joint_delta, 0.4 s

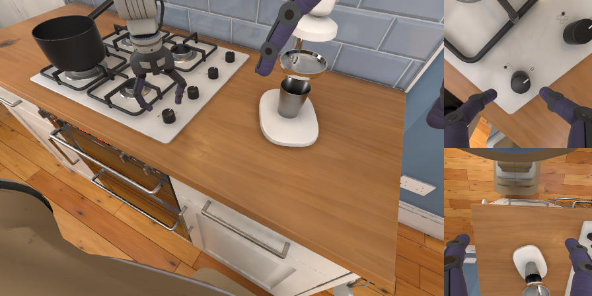R joints 154 -18 -138 56 74 96 -151, 283 27 326, 0 0 -100, 0 100 0, 126, tips 0 -74 146, 0 74 147. L joints -45 139 36 98 -64 28 -82, 406 393 68, 0 0 -100, 76 -65 0, 57, tips 0 37 146, 0 -37 147. Torso joints 487. Camera 88 40 440, 55 31 -78, 49 -87 0

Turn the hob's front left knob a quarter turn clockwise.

R500500500500499500500500 L490500499500508492503490t500495500i500505500
